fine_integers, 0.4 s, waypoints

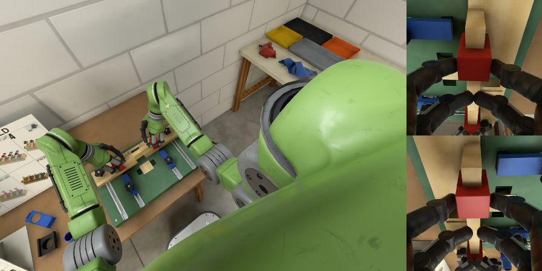R 519 -88 126, 1 40 -92, -100 -1 -1, 27, tips 19 -22 147, 18 21 147, -18 10 143, -18 -10 143. L 520 62 126, -1 -32 -95, 100 1 -1, 27, tips 18 21 146, 18 -22 147, -18 -8 142, -18 7 142. Base. Camera 87 -41 813, 40 -31 -86, -61 -79 0
51939,-8829,12585,-20057,19747,4028,2705,1880,-2219,14678,1842,2086,14674,-1842,1014,14292,-1842,-969,14287,52048,6186,12599,20409,20541,-3443,2680,1822,2080,14622,1842,-2200,14663,-1842,-755,14186,-1842,713,14174,0,0,0

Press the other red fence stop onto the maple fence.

51918,-8598,12031,-20471,20168,3456,1180,1873,-986,14361,1642,486,14170,-1842,660,14223,-1842,-608,14216,52042,6076,11879,20468,20600,-3382,1103,1838,998,14231,1842,-594,14154,-1842,-652,14141,-1842,611,14129,1,-46,0
